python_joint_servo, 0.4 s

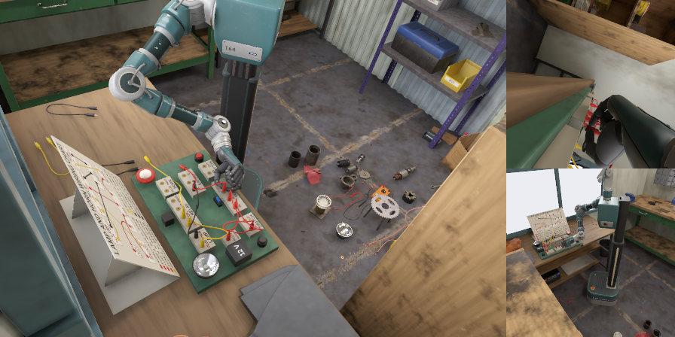R joints 64 22 -124 111 -34 -71 34, 468 72 839, 94 -13 -33, 14 99 -1, 1, tips 17 35 106, 19 56 108, 7 45 63, -10 43 56, -22 42 50. Torso joints 724. Base. Camera 1211 182 1791, -67 -3 -74, -19 97 14
arm.servo_j([1.115, 0.385, -2.156, 1.939, -0.599, -1.246, 0.598])
arm.gripper.move(0.001)
arm.move_thumb(0.017, 0.035, 0.106)
arm.move_index(0.019, 0.056, 0.108)
arm.move_middle(0.007, 0.045, 0.063)
arm.move_ring(-0.010, 0.043, 0.056)
arm.move_little(-0.022, 0.042, 0.050)
torso.move(0.724)
base.move(0.000, 0.000, 0.000)

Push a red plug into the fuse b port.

arm.servo_j([1.114, 0.385, -2.157, 1.936, -0.600, -1.245, 0.600])
arm.gripper.move(0.000)
arm.move_thumb(0.019, 0.046, 0.100)
arm.move_index(0.021, 0.045, 0.101)
arm.move_middle(0.007, 0.046, 0.063)
arm.move_ring(-0.011, 0.043, 0.056)
